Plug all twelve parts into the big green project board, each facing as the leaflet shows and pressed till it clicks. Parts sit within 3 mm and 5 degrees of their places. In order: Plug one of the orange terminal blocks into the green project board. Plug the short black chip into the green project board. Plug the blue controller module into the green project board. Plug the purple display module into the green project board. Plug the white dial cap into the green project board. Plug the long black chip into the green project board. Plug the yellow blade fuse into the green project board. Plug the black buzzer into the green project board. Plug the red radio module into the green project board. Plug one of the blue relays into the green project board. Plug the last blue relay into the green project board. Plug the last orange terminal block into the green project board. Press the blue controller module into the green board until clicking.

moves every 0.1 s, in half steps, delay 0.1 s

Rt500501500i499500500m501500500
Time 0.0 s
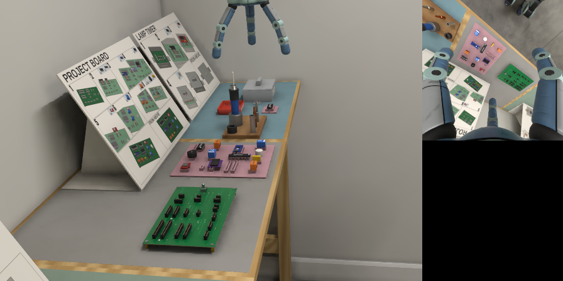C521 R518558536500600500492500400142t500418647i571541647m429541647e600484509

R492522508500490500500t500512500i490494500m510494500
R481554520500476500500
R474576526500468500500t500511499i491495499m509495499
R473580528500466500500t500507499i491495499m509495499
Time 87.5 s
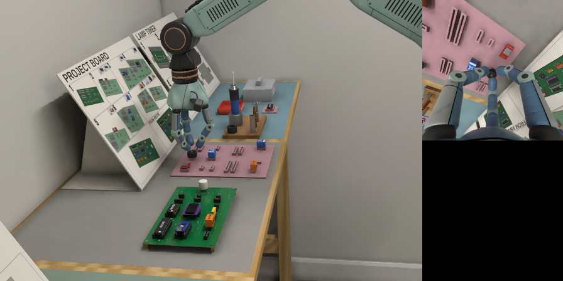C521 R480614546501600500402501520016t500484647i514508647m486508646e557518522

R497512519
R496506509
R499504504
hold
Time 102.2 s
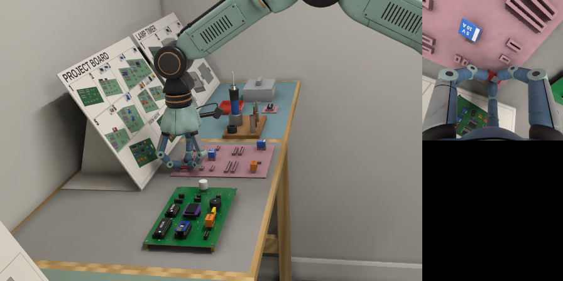C521 R476625535500600500479500402018t500483633i515509633m486508633e552524518

Rt500500499i498499499m502499499
Rt500503498i495498497m504498497
Rt500504498i494497496m505498496
Rt500503499i496498497m503499497
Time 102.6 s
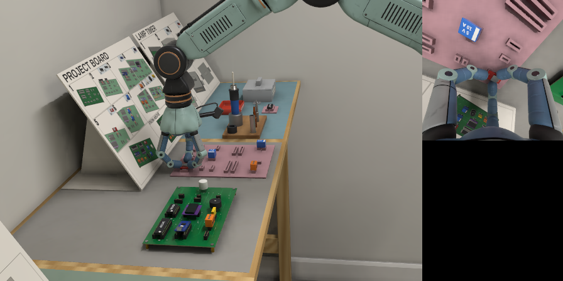C521 R476625535500600500479500402017t500483632i515508633m487507633e552524518

hold
R500496500
R500490500
R500478500
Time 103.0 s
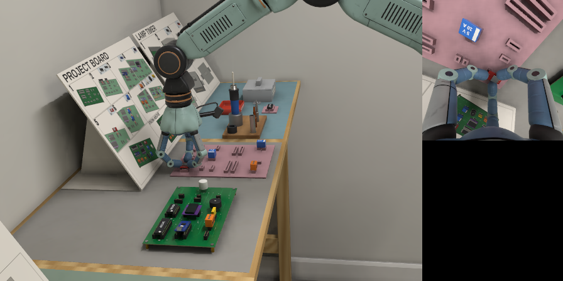C521 R476624535500600500479500402017t500483633i514508633m486507632e552524518

R500466500
R500468500
R498484501
hold
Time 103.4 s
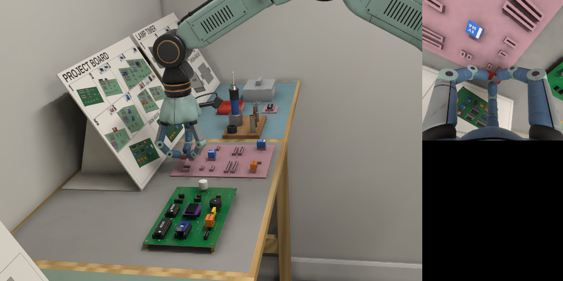C521 R476618535500600500479500402017t500483633i514508633m486508632e554521518

hold
hold
R500488484
R499480465
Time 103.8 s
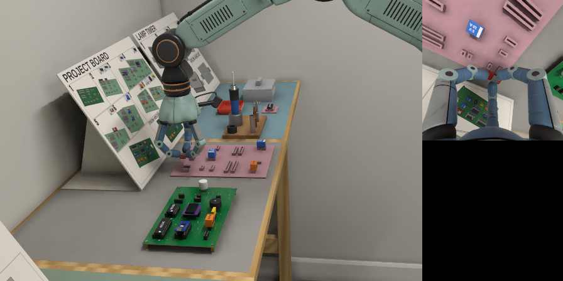C521 R476618535500600500479500402017t500483633i514508633m486507632e554522518

R499482444502500499500
R501488429
R502494416502500499500
R503498406502500499500t500503498m503499499
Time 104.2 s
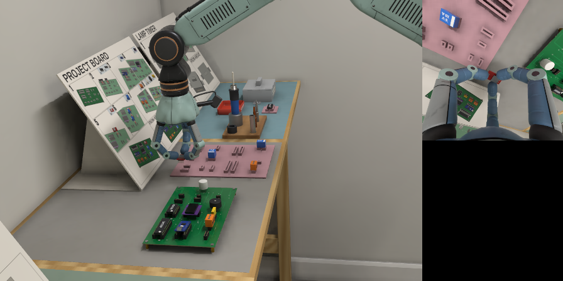C521 R476614522500600501479501402017t500483633i514508633m486508632e555519512

R500498404502500499500
R500500411502500499500
R499504421
R498506434
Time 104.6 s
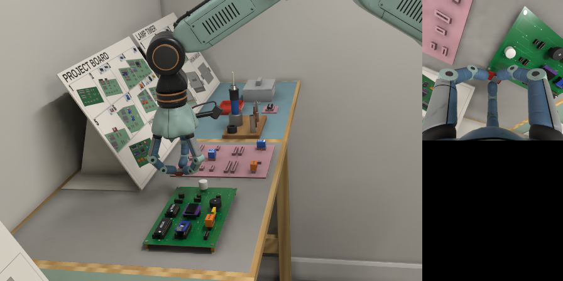C521 R476614502501600503479503402017t500483632i514508633m486508633e555517503

R499510452500500500500
R500514469
R500518484
R500518494
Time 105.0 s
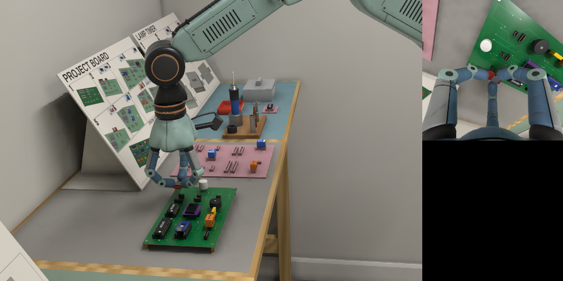C521 R476617492501600503479503402017t500483632i514508633m486508633e554519498

R501514498
hold
R500502500
hold
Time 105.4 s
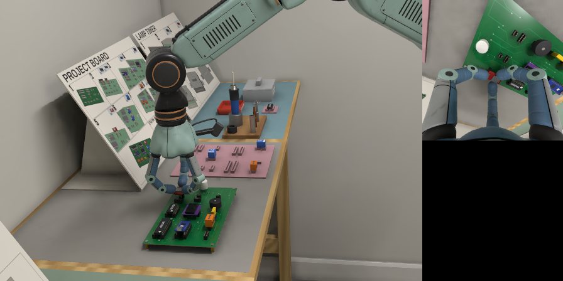C521 R476619492501600503479503402017t500483632i514508633m486508633e554520497

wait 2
R500502500
R498502501499500502500
R498504501
R500504500
R500506500
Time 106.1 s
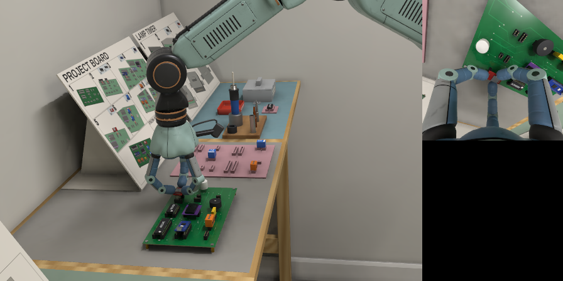C521 R476620492500600503479502402017t500483632i514508633m486508633e554520498

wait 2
Rt500502499i496498498m504498498
Ri495497497m504497497
Rm505497497
R500504500t500503498
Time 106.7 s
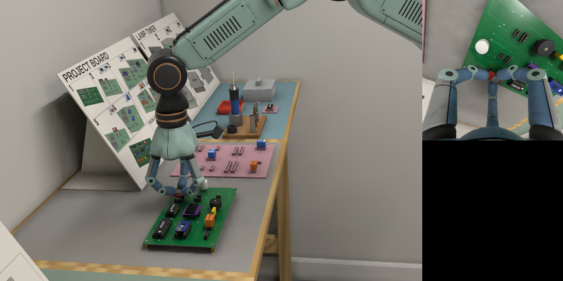C521 R476620492500600502479502402017t500484632i514508633m486508633e554520498

R500508500
R500512500498500499500
R500518500
R500522500
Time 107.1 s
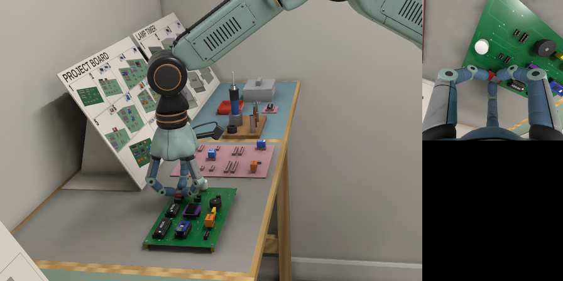C521 R476621492500600502479502402017t500483632i514508632m486507633e553520498

R501520502i495498498
Rm505498498
R501508502
R500502500
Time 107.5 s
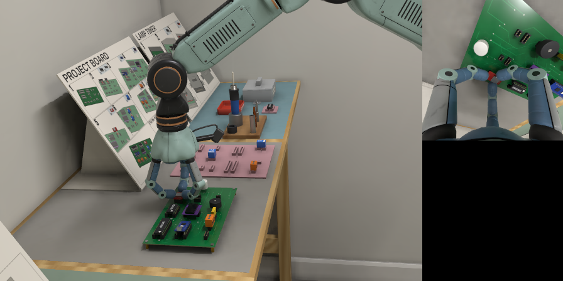C521 R476622492500600501479501402017t500483632i514508632m486507632e553521498

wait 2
R501500502t500502499i496498499m504498499
Rt500501500i499499500m501499500
R500500500t500499500i501500500m499500500
R500500500t500496500i503502500m497502500
R501492502t500494500i505503499m495503499
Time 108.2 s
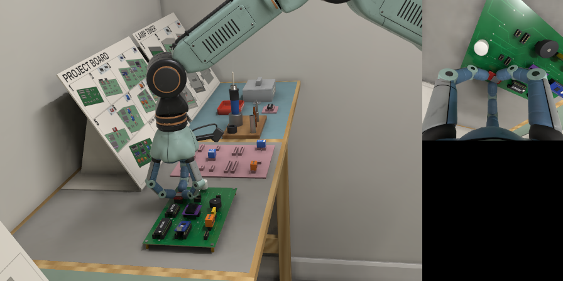C521 R476622492500600501479501402018t500482632i515508632m486508632e553521498

R501484502i506504500m493504500
R500474500m494504499
R501470502m497502500
R507462517i500500501
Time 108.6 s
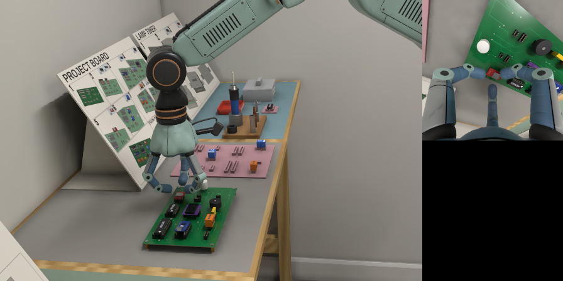C521 R476618492500600501479501402030t500478632i520512632m480512632e554519498

R511458532m501500500
R507472525
Rm501500501
hold
